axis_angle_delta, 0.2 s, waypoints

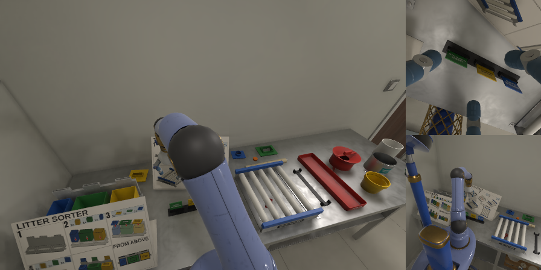R 542 152 239, 8 0 -100, -1 -100 0, 76, tips 0 -46 147, 40 23 146, -39 23 146. Base. Camera 25 132 828, 77 -18 -61, -23 -97 0

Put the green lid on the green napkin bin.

position: 0.0 0.0 0.0; gripper: 7.6; thumb: 0.0 0.0 0.0; index: 0.0 0.0 0.0; middle: 0.0 0.0 0.0
base: 0.3 -5.7 -0.1
